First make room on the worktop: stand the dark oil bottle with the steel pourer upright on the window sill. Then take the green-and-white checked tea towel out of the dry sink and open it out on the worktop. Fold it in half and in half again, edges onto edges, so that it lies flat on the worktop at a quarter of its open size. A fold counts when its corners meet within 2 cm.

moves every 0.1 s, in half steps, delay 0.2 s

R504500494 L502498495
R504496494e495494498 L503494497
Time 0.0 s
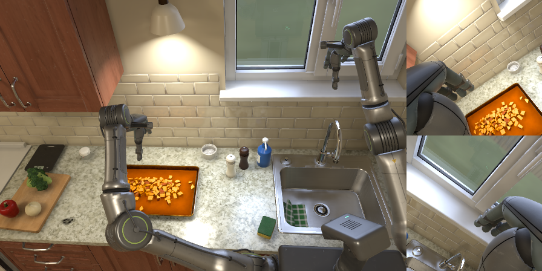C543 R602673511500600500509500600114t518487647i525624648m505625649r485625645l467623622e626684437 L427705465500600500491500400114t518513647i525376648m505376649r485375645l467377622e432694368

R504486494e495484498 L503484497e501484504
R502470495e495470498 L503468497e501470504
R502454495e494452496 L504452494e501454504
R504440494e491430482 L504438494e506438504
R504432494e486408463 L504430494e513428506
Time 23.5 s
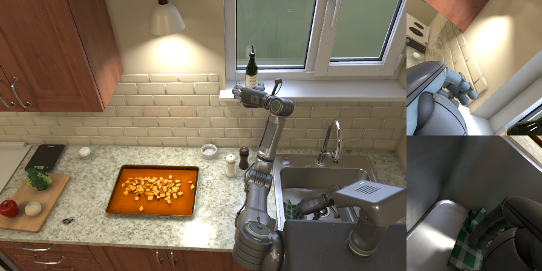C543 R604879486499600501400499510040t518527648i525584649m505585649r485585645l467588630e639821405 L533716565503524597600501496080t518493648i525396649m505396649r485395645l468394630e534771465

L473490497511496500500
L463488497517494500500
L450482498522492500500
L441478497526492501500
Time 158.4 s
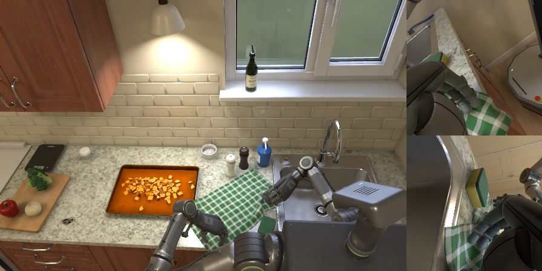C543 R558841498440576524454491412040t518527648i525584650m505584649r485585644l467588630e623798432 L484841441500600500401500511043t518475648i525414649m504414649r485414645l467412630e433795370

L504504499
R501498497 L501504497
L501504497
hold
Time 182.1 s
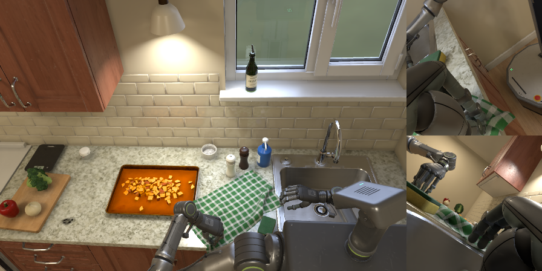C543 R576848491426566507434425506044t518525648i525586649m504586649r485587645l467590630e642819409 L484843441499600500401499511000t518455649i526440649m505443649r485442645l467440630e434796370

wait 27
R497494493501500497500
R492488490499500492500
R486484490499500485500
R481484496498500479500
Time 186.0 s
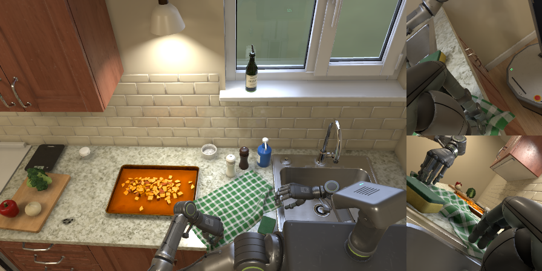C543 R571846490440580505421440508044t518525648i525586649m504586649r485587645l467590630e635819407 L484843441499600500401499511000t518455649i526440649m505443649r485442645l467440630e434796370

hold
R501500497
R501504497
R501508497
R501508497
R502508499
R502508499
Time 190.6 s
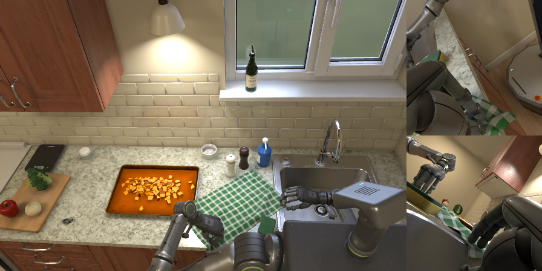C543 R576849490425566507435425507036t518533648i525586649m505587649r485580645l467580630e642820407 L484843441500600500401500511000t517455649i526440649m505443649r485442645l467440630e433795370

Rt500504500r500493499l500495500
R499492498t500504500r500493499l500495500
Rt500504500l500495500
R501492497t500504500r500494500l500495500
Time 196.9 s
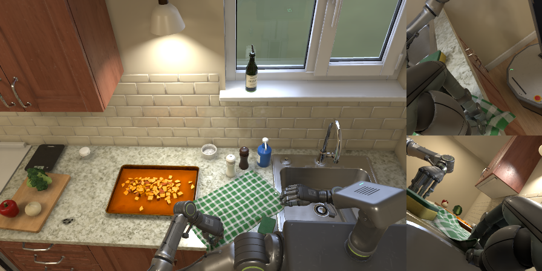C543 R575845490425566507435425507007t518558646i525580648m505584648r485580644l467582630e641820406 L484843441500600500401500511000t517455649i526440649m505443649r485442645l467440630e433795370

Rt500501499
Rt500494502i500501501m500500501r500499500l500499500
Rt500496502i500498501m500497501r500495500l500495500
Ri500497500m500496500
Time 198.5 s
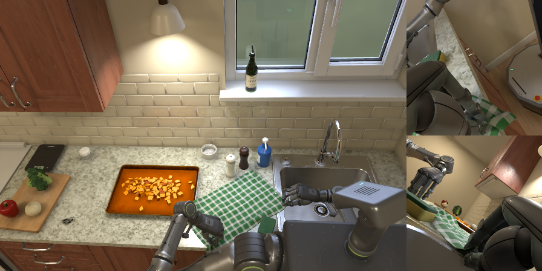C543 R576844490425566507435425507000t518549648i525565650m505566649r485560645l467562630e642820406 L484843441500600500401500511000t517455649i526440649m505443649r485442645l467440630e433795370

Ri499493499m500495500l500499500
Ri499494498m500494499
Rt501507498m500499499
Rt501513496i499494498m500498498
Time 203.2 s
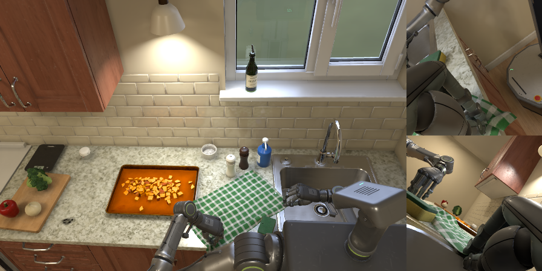C543 R576844490425566507435425507000t517546649i525560649m505560649r485557645l467560630e642820406 L484843441500600500401500511000t517455649i526440649m505443649r485442645l467440630e433795370

R486440514500504496500 L493444509
R479420519500506494500 L489424515
R476404522500510494500 L487410518
R476398522500510494500 L485406516498500501500
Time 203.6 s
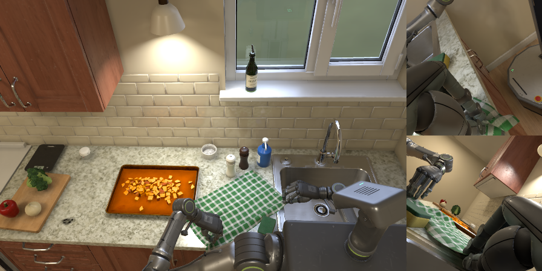C543 R574836492427567509433426508000t517546649i525560649m505560649r485557645l467560630e640820407 L483836443500600500401500511000t517455649i526440649m505443649r485442645l467440630e429790372

R478390521499512492500 L486402514496500501500
R481386518498514490500 L487396511494500500500
R482382515498516490500 L489394511492500501500
R482380513496516491500 L488392509492500501500
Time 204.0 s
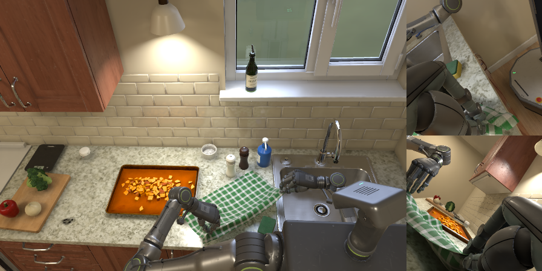C543 R570819496431571513430430514000t517546649i525560649m505560649r485557645l467560630e635818409 L480820446499600498401499511000t517455649i526440649m505443649r485442645l467440630e421776379

R482378513496514491500 L489392506490500502500
R485382512495514491500 L491392505489500500500
R489390506495512491500 L497400499489500500500
R496398500495512493500 L502406495487500501500
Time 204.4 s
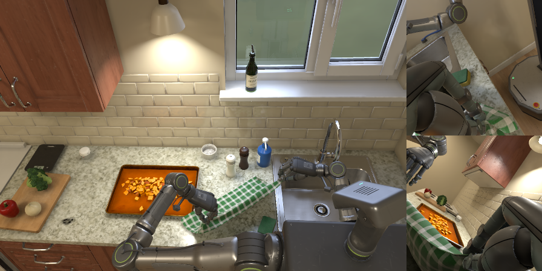C543 R567800499436575516428434521000t517546649i525560649m505560649r485557645l467560630e631814415 L478802447499600493401499511000t517455649i526440649m505443649r485442645l467440630e416760385

R501402491497512493500 L508412488487500501500
R506406487497514493500 L511414483485500501500
R507408485496514491500 L514416482485500501500
R507410485496514491500 L514420482485500501500
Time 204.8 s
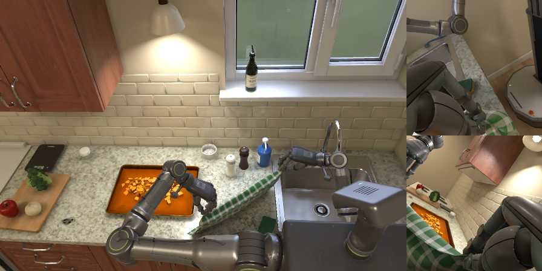C543 R566784499441579519427438528000t517546649i525560649m505560649r485557645l467560630e628810420 L479787446498599486401500511000t517455649i526440649m505443649r485442645l467440630e413749389

R506422487499514492500 L513432482487500501500
R505438490500510494500 L510446486490500502500
R503464492 L506466489
R502480495 L504482494496500501500
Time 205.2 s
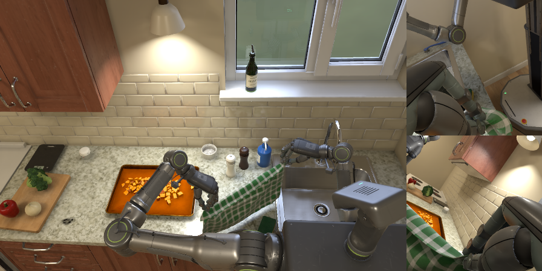C543 R567771497447582522426442535000t517546649i525560649m505560649r485557645l467560630e626805425 L480776443498598479401500511000t517455649i526440649m505443649r485442645l467440630e413742393

R503494497500502500500
hold
hold
hold
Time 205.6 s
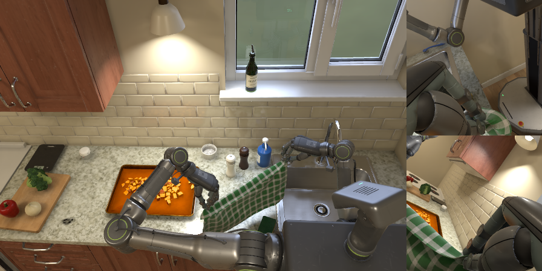C543 R568769497448582523426443536000t517546649i525560649m505560649r485557645l467560630e626804426 L481774443497597478401500511000t517455649i526440649m505443649r485442645l467440630e413742394

hold
hold
L502498495
hold
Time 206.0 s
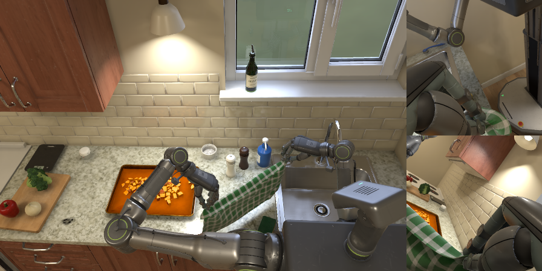C543 R568769497448582523426443536000t517546649i525560649m505560649r485557645l467560630e626804426 L481774443497597478401500511000t517455649i526440649m505443649r485442645l467440630e413742394

hold
hold
hold
hold
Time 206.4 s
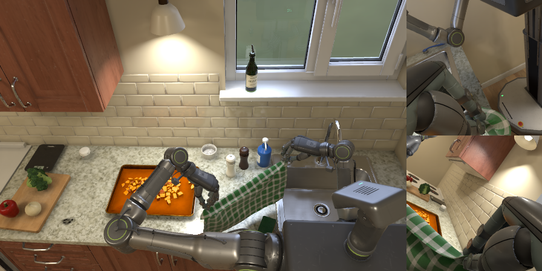C543 R568769497448582523426443536000t517546649i525560649m505560649r485557645l467560630e626804426 L481774443497597477401500511000t517455649i526440649m505443649r485442645l467440630e413742394

hold
hold
hold
hold
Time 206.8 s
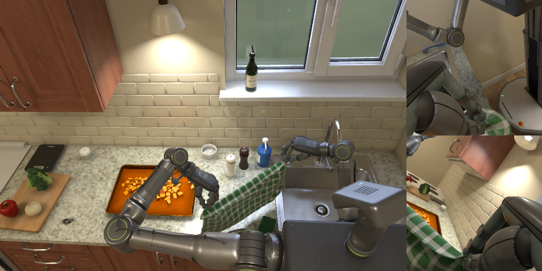C543 R568769497448582523426443536000t517546649i525560649m505560649r485557645l467560630e626804426 L481774443497597477401500511000t517455649i526440649m505443649r485442645l467440630e413742394

hold
hold
hold
hold
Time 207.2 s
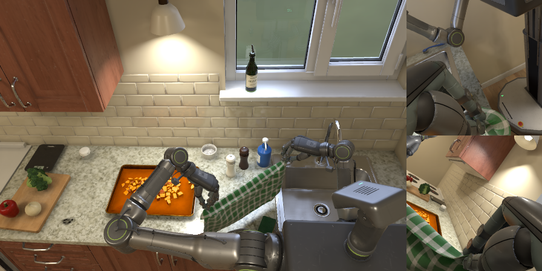C543 R568769497448582523426443536000t517546649i525560649m505560649r485557645l467560630e626804426 L481774443497597477401500511000t517455649i526440649m505443649r485442645l467440630e413742394

hold
hold
hold
hold
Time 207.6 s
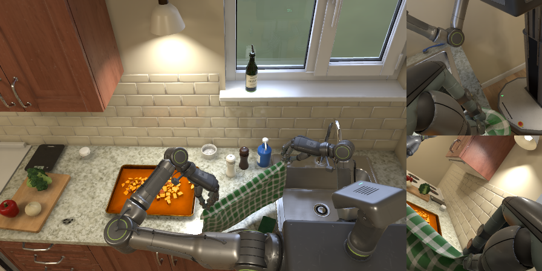C543 R568769497448582523426443536000t517546649i525560649m505560649r485557645l467560630e626804426 L481774443497597478401500511000t517455649i526440649m505443649r485442645l467440630e413742394

hold
hold
hold
hold
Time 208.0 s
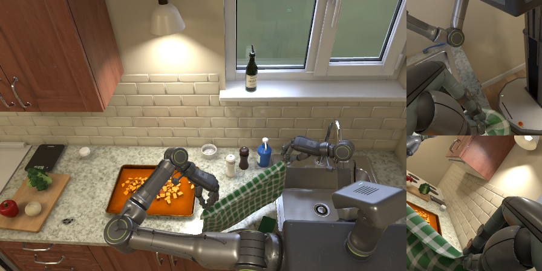C543 R568769497448582523426443536000t517546649i525560649m505560649r485557645l467560630e626804426 L481774443497597478401500511000t517455649i526440649m505443649r485442645l467440630e413742394

hold
hold
hold
hold
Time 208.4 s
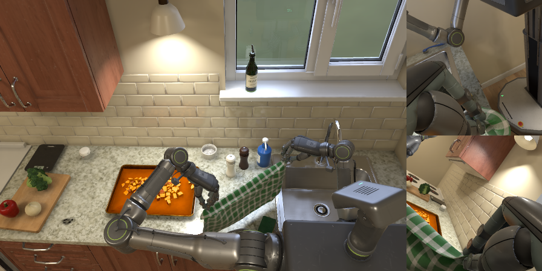C543 R568769497448582523426443536000t517546649i525560649m505560649r485557645l467560630e626804426 L481774443497597478401500511000t517455649i526440649m505443649r485442645l467440630e413742394

hold
hold
hold
hold
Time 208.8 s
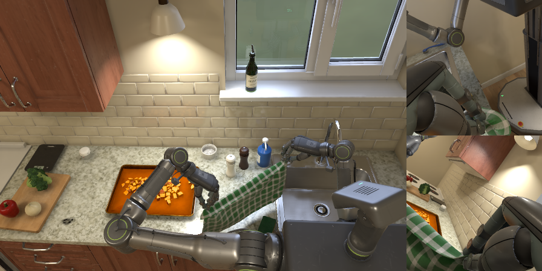C543 R568769497448582523426443536000t517546649i525560649m505560649r485557645l467560630e626804426 L481774443497597478401500511000t517455649i526440649m505443649r485442645l467440630e413742394

hold
hold
hold
hold
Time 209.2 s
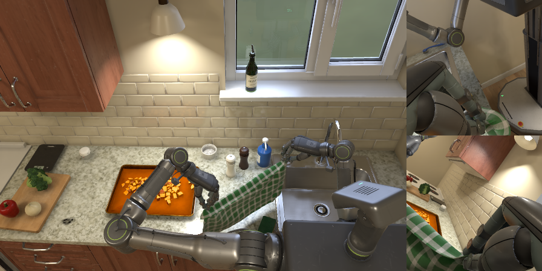C543 R568769497448582523426443536000t517546649i525560649m505560649r485557645l467560630e626804426 L481774443497597478401500511000t517455649i526440649m505443649r485442645l467440630e413742394

hold
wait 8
R502510499500498500500 L501512497502500499500
R503524501500496500500 L500528500506500500500
R502540506500494500500 L499544503510502498500
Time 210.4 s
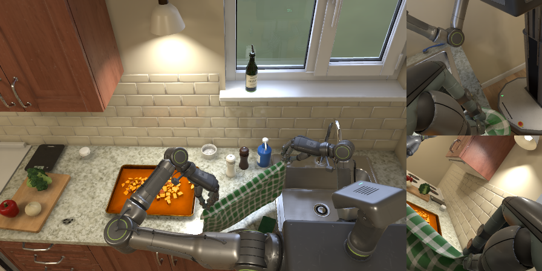C543 R568769497448582523426443536000t517546649i525560649m505560649r485557645l467560630e626804426 L481774443497597478401500511000t517455649i526440649m505443649r485442645l467440630e413742394

R500548511500492500500 L498554507515502499500
R493554520499492503500 L491558516516500498500
R486554531499494503500 L483558528516498498500
R478556538499494503500 L474556538516498498500
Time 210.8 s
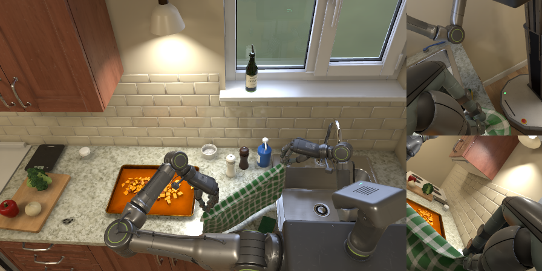C543 R567776499447582521425443534000t517546649i525560649m505560649r485557645l467560630e627806424 L480781444498599483401500512000t516455649i526440649m505443649r485442645l467440630e413746391

R476556543501496502500 L471556543517500500500
R472556545501496504500 L470556546517500500500
R473556547503498503500 L470556546515500501500
R472556545503498503500 L468556546513500499500
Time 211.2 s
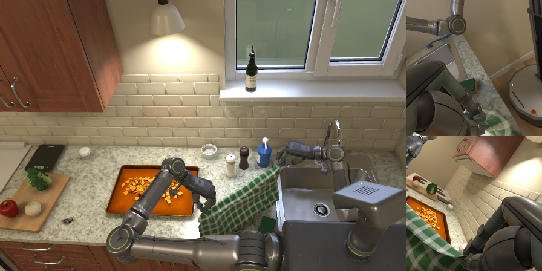C543 R563785505445582518424442531000t517546649i525560649m505560649r485557645l467560630e626806425 L476791451499600492401500511000t516455649i526440649m505443649r485442645l467440630e414753389

R472556545505498502500 L468556546511500500500
R472556545508500503500 L469554548
R473558547510500503500 L469554548
R471556547512502504500 L470554550
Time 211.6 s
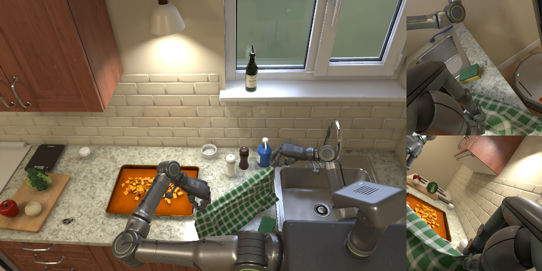C543 R558795513444581518425441529000t517546649i525560649m505560649r485557645l467560630e626804426 L471801460500600499401500511000t516455649i526440649m505443649r485442645l467440630e418763391

R471556547512502504500 L470554550
R470556546514504503500 L469552548
R472556545513504501500 L470550546
R477546536511504502500 L476544539
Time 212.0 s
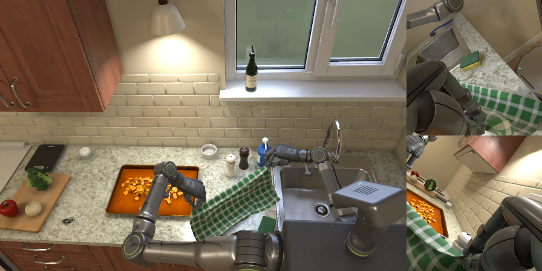C543 R553805522442578523426438526000t517546649i525560649m505560649r485557645l467560630e625802429 L465810468500600499401500511000t516455649i526440649m505443649r485442645l467440630e424773397

R483534528509504501500 L482534531
R491520516 L489518517
R498508505504502500500
L500498500
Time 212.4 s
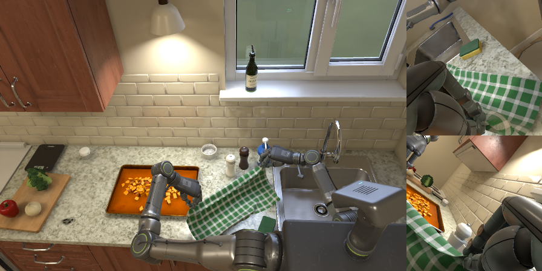C543 R549813529442576528427436523000t517546649i525560649m505560649r485557645l467560630e623799431 L461818475500600499401500511000t516455649i526440649m505443649r485442645l467440630e428778402

hold
hold
hold
hold
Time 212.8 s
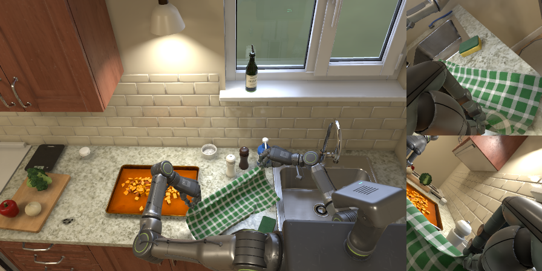C543 R549814529442576530427435523000t517546649i525560649m505560649r485557645l467560630e623799431 L460819476499600500401500511000t516454649i526440649m505443649r485442645l467440630e429778402

R501496497
L501496497
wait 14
R507486491498498501500 L507486491
R513476482496498500500 L511474485
R519460471491498499500 L518458474
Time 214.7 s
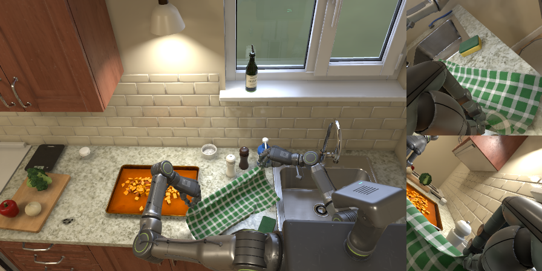C543 R549813529442576529427435523000t517546649i525560649m505560649r485557645l467560630e623799431 L460818476500600500401500511000t516454649i526440649m505443649r485442645l467440630e428778402

R524448463490498497500 L523446465
R527440458489498498500 L527438458
R529438457488498496500 L526436456
R527438458488500496500 L527436458
